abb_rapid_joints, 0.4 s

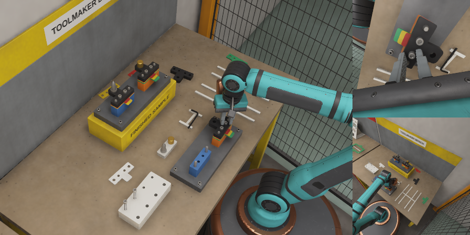R joints -2 -33 126 0 87 61, 325 7 108, -1 0 -100, 86 51 -1, 20. Camera 147 1043 1292, 22 -62 -76, -91 -41 7
MoveAbsJ [-1.5,-32.9,125.7,-0.1,87.5,60.8], vmax, fine, tool0;
g_MoveTo 20.1;

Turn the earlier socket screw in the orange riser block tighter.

MoveAbsJ [-1.5,-32.9,126.0,0.0,87.1,60.7], vmax, fine, tool0;
